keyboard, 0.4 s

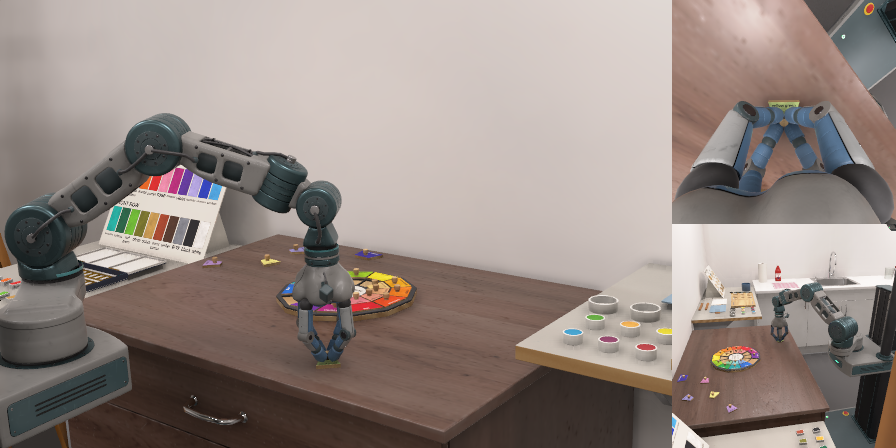R -45 633 1613, 0 100 0, -76 0 66, 9, tips 0 -14 157, 14 0 157, 0 14 157, -14 0 157. Base. Camera 1508, -1 25 97, 100 5 0

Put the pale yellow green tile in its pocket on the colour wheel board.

> d1 r25 w12 e8 x9 thumb 0 5 -3 index -8 0 -5 middle 0 -8 -5 ring 7 0 -4
